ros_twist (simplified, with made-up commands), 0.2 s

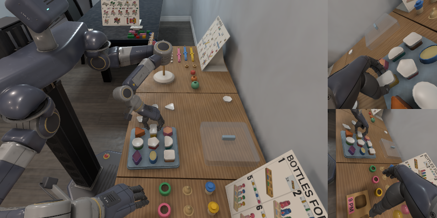R 400 -361 212, 0 0 -100, 50 86 0, 96, tips 15 -12 123, 21 106 124, 4 106 125, -13 107 122, -28 104 102. L 366 68 61, 1 1 -100, -97 -23 -2, 31, tips 15 -24 124, 23 -70 125, 6 -70 125, -10 -43 56, -22 -42 51. Camera 564 -514 759, -17 71 -68, 97 22 -2

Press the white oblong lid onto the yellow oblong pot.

right_twist: {linear: {x: 0.000, y: 0.000, z: 0.000}, angular: {x: 0.00, y: 0.00, z: 0.00}}
right_gripper: {position: 0.096}
right_thumb: {thumb_x: 0.000, thumb_y: 0.000, thumb_z: 0.000}
right_index: {index_x: 0.000, index_y: 0.000, index_z: 0.000}
right_middle: {middle_x: 0.000, middle_y: 0.000, middle_z: 0.000}
right_ring: {ring_x: 0.000, ring_y: 0.000, ring_z: 0.000}
right_little: {little_x: 0.000, little_y: 0.000, little_z: 0.000}
left_twist: {linear: {x: -0.001, y: -0.003, z: -0.010}, angular: {x: 0.00, y: 0.00, z: -0.02}}
left_gripper: {position: 0.017}
left_thumb: {thumb_x: 0.000, thumb_y: 0.000, thumb_z: 0.000}
left_index: {index_x: 0.000, index_y: 0.000, index_z: 0.000}
left_middle: {middle_x: 0.000, middle_y: 0.000, middle_z: 0.000}
left_ring: {ring_x: 0.000, ring_y: 0.000, ring_z: 0.000}
left_little: {little_x: 0.000, little_y: 0.000, little_z: 0.000}
